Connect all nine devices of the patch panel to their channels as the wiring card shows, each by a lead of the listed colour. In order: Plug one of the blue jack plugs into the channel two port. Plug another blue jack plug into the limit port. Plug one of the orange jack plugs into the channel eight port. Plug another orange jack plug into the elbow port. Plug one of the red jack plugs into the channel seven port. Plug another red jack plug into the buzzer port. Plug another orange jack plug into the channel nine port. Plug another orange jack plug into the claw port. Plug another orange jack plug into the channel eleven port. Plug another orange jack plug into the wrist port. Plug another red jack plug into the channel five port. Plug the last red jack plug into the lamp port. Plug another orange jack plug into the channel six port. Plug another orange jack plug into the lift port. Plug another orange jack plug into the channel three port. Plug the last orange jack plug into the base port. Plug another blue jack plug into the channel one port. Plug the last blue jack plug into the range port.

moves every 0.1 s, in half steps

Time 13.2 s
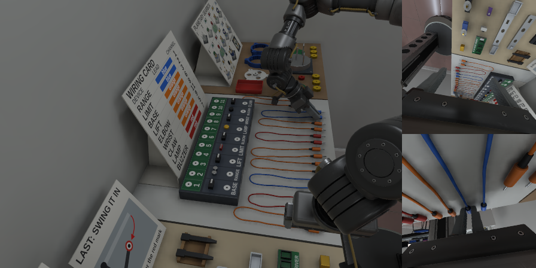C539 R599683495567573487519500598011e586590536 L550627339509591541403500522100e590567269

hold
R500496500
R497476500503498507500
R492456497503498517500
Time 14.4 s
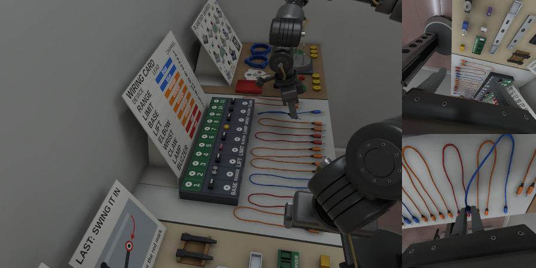C539 R569664473522597498511500599011e580570525 L550627339509591541403500522100e590567269

R407478431503494537500
R407478431503494537500
R407478431503494537500
R408478432502494536500
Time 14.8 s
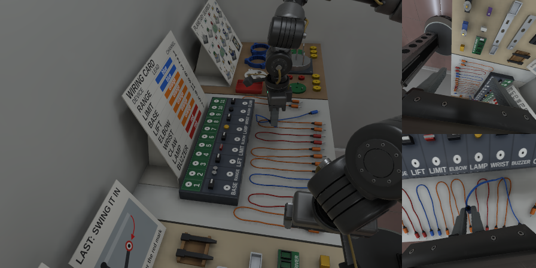C539 R549660458497600500507500600011e574565510 L550627339509591541403500522100e590567269

R408478432502494536500
R405478433502496538500
R407480431502496538500e486490429
R407480431501494537500e489490429
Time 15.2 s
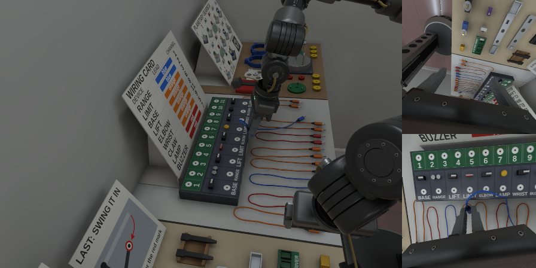C539 R530655443471596501503500600011e571563496 L550627339509591541403500522100e590567269

R407478431501494537500e490500431
R407478431501494537500e491508433
R408480430499494539500
R408480432499494539500
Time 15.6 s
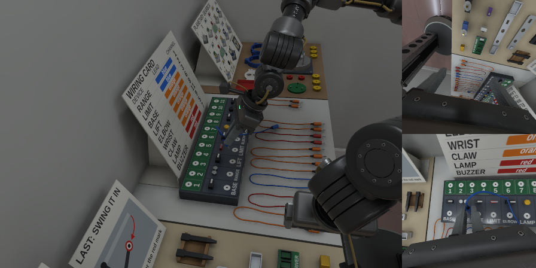C539 R510651428447585499499500600011e569564481 L550627339509591541403500522100e590567269

R411480435499496536500
R420480441500496532500
R439486454499496526500
R458490470501496520500
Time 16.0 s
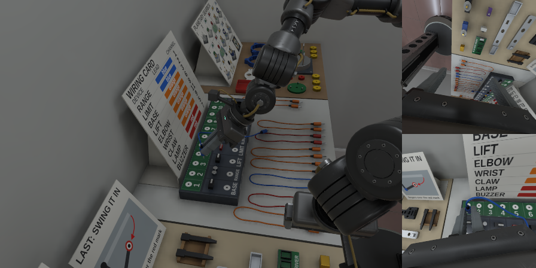C539 R495647417431572497496500600011e569569468 L550627338509591541403500522100e590567269

R476494485e497520490
R489498495499498504500e496516502
Re497510505
hold
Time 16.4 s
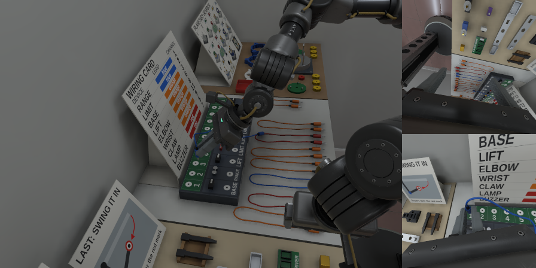C539 R493647415428570496495500600011e568572467 L550627339509591541403500522100e590567269

hold
hold
hold
hold
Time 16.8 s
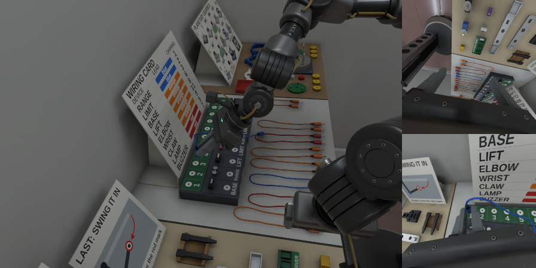C539 R493647415428570496495500600011e568572467 L550627339509591541403500522100e590567269

R488506521
R475516539500502503500
R469536547
R471556541
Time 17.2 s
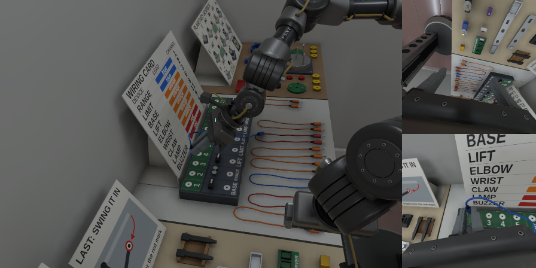C539 R488652422428569497496500600011e568575471 L550626339509591541403500522100e590567269

R483566524
R494568508e495566511
R500558500
R502548501
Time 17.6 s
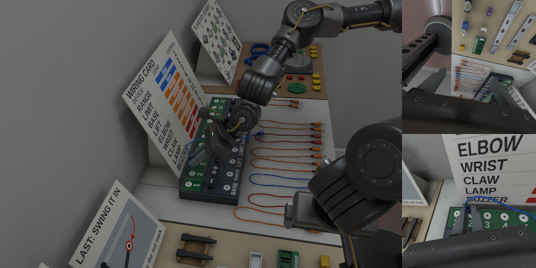C539 R486665425428569497496500600011e567587473 L550627338509591541403500522100e590567269

R502530501
R501518498
R500514500
R500516500
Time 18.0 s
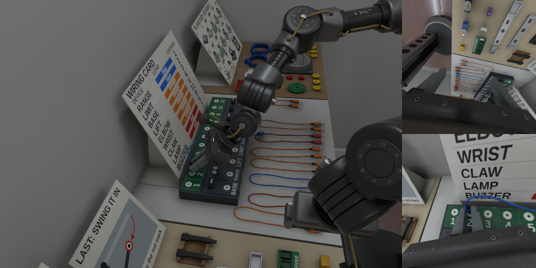C539 R486669424427569497496500600011e567591472 L550627339509591541403500522100e590567269

R502518501
R502524501
R503528500e502530504
R503530500e503532507
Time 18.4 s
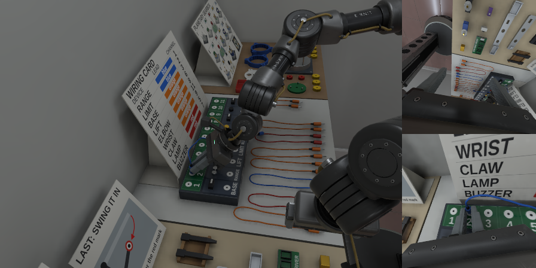C539 R486672424426567497496500600011e567593473 L550626338509591541403500522100e590567269

R502530501
hold
hold
hold
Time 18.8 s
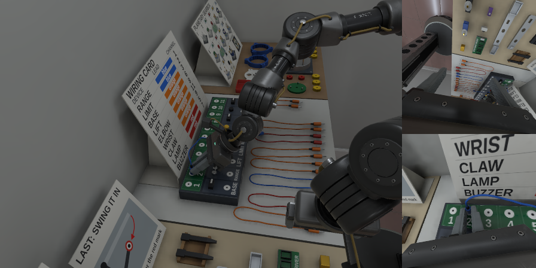C539 R486672424426567497496500600011e567595473 L550626339509591541403500522100e590567269

R500510500
R500500500
R500498500
hold
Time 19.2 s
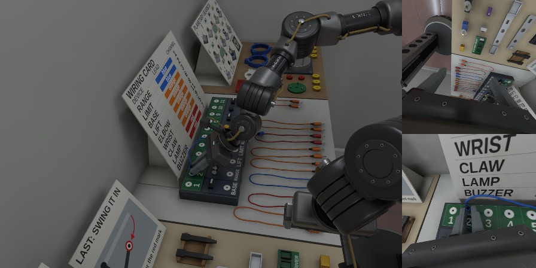C539 R486672424428569497496500600011e567595473 L550627339509591541403500522100e590567269

hold
hold
R500502500
R500506500500500500513
R500508500
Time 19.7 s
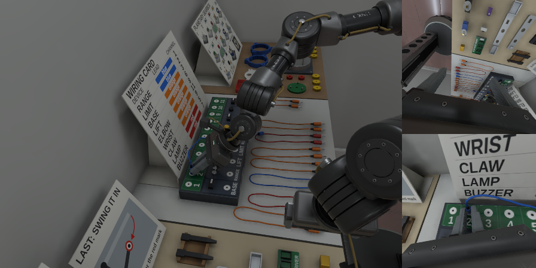C539 R486672424427569497496500600011e567595473 L550626339509591541403500522100e590567269

hold
hold
R504496501
R519476501
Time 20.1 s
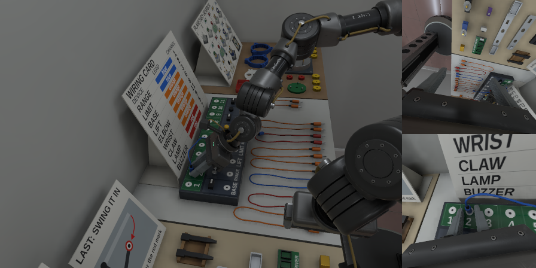C539 R486673424428569497496500600024e567595473 L550627339509591541403500522100e590567269

R532452503
R549436503
R564428503
R571424511501498496500
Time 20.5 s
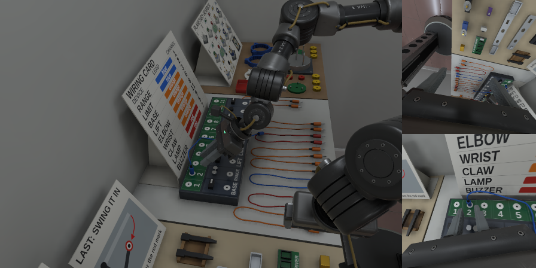C539 R496661425427569497496500600024e567586480 L550627339509591541403500522100e590567269

R573426522501496488500e504432542
R565444539502494477500e509436550
R556466552502492467497
R550478560502492462500
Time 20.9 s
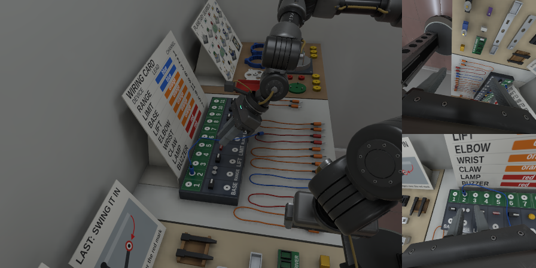C539 R510649432438578495491500600024e568574491 L550626338509591541403500522100e590567269

R551480563505492462500
R550484560505490462500
R552486561505490462500
R552498561505490462500
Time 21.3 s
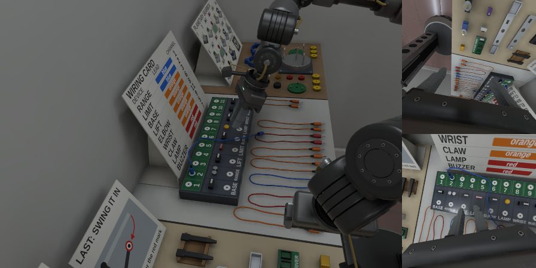C539 R520646445461592494485500599021e571568502 L550627339509591541403500522100e590567269

R549508562508490461500e513476524
R549522562508490461500e511470513
R551532563508490461500e510470507
R553546564509490463500e504494505
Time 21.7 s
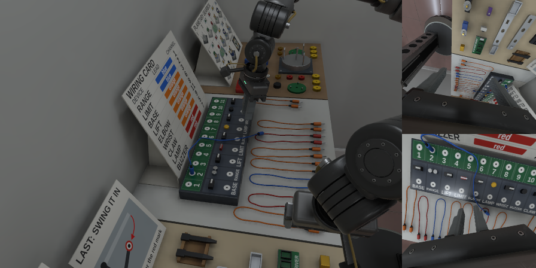C539 R531650458488599497477500597021e574562506 L550626339509591541403500522100e590567269

R551554563508490464500
R549564559508492464500
R542564554509492470500
R534556541507494476500
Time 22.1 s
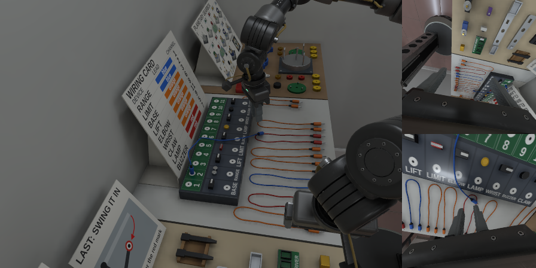C539 R541663470512599503471500596021e573568507 L550626339509591541403500522100e590567269

R524538529506496485500
R511520515503498492500
R505508506
R502502501501500498500
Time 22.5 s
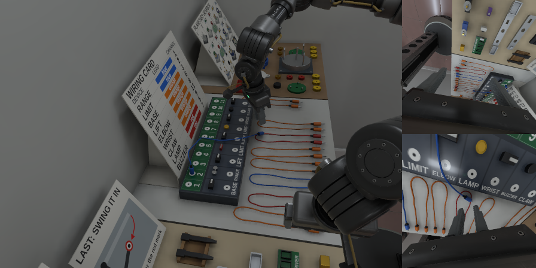C539 R544668474519598506469500595021e572572506 L550626339509591541403500522100e590567269

hold
R500500500
hold
R500500500500498500500
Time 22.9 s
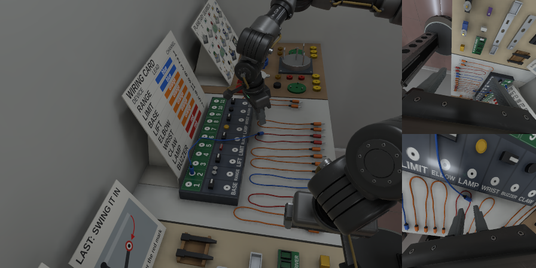C539 R544668474520598507469500595021e572572506 L550627339509591541403500522100e590567269

R498502499501492498500
R497504498502484497500
R496506495501474496500
R497506493502468494500
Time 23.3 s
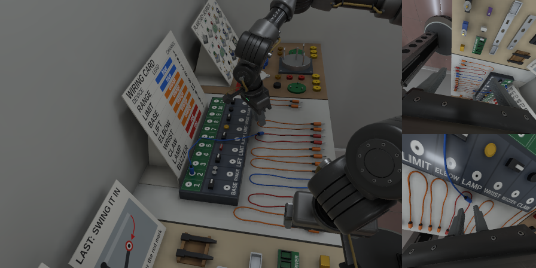C539 R543669474521597510456500590021e570572502 L550627339509591541403500522100e590567269

R496508492505464493500
R495508494505464493500
R493508495505468493500
R495510497503472495500
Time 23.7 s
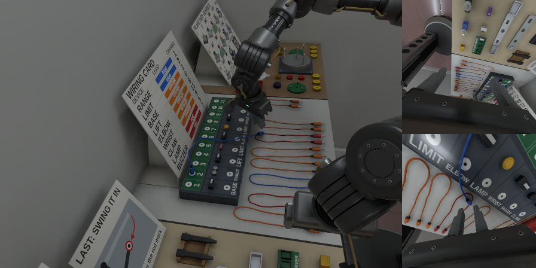C539 R542671472523596519435500576021e569573492 L550627339509591541403500522100e590567269

R498518499502480497500
R503526502503488500500
R505530506502494501500
R507530507
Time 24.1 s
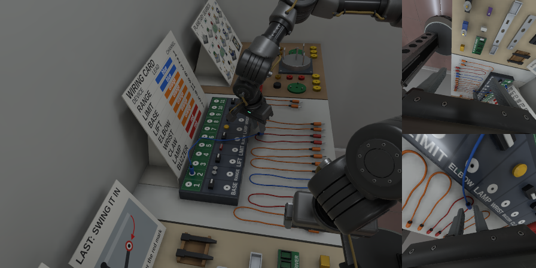C539 R543676473521595522429500571021e568575489 L550627339509591541403500522100e590567269

R509530509
R507528507
R504518505
hold
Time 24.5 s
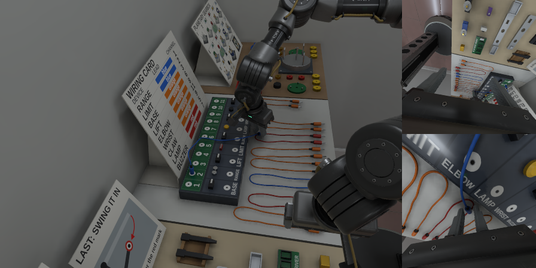C539 R544681474521595522429500571021e568579491 L550627339509591541403500522100e590567269

hold
R501500498500500500478
hold
hold
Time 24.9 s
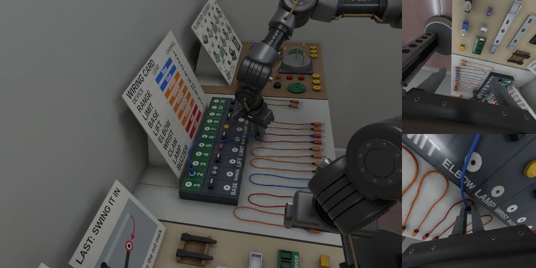C539 R544681474521595522429500571011e568579491 L550627339509591541403500522100e590567269

hold
R500496500
R500476500495502504500
R498452496491506509500
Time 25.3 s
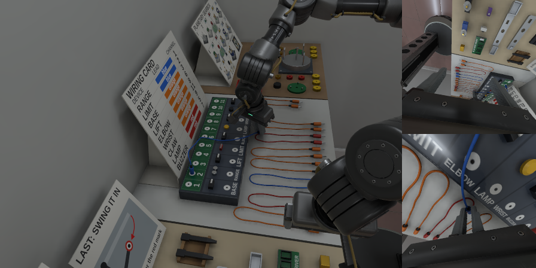C539 R543678474520596520430500571011e568578492 L550627338509591541403500522100e590567269

R494428488485510514500
R491418479482512519500
R486416471478514524500e528438561
R484426464477514525500
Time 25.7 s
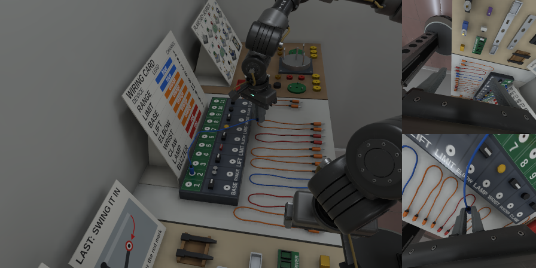C539 R541661469506600505437500577011e572566504 L550626339509591541403500522100e590567269

R482440460478514528500
R482460460479516529500
R480474459479516529500
R479484461479516529500
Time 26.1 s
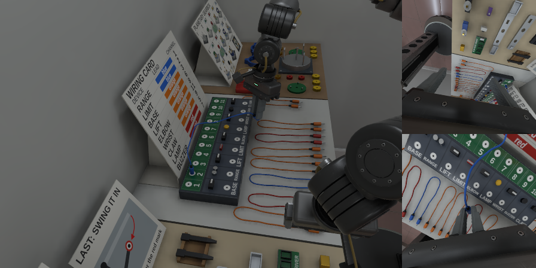C539 R537653460485598491446499584011e577561514 L550627339509591541403500522100e590567269

R481492462481514531500
R481496462481514531500
R481500462482514532500
R479502463482516532500
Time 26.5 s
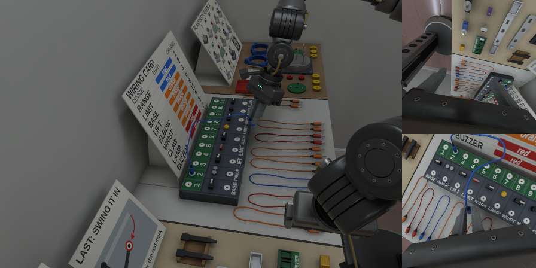C539 R533653452462591481455500589011e578566519 L550626339509591541403500522100e590567269

R482506463484516533500
R481506464487516532500
R483508466488514531500
R483508468489512529500e487532481
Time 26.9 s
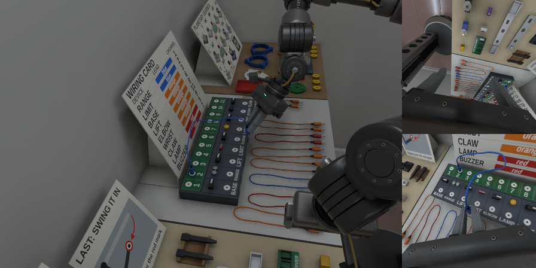C539 R529654445441577478465500594011e576573517 L550627339509591541403500522100e590567269

R487506476493510524500
R492502484494508518500
R496500492496504509500
hold
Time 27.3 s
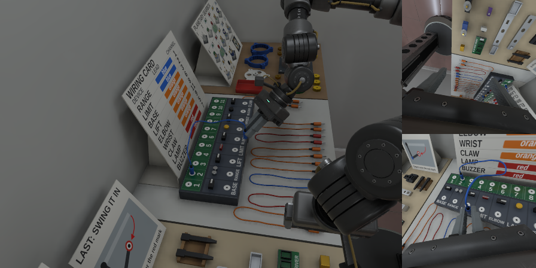C539 R527655441432570478470500595011e574577514 L550627339509591541403500522100e590567269

hold
R500500500
hold
hold
hold
